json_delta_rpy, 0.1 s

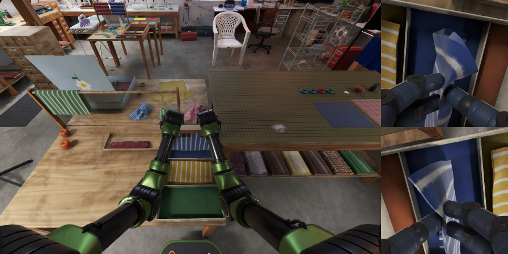R 679 -80 194, 10 -1 -100, -99 7 -10, 0, tips 0 -10 143, 12 7 145, -12 7 146. L 679 77 193, 10 0 -100, 99 7 10, 0, tips 0 8 143, 12 -8 146, -12 -8 145. Base. Head 0 48. Camera 114 0 881, 67 0 -74, 0 -100 0

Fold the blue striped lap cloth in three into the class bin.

{"right": {"position": {"x": -7.2, "y": 0.0, "z": -6.7}, "rotation": {"roll": -0.4, "pitch": 0.7, "yaw": 0.0}}, "left": {"position": {"x": -7.3, "y": -0.1, "z": -6.8}}}
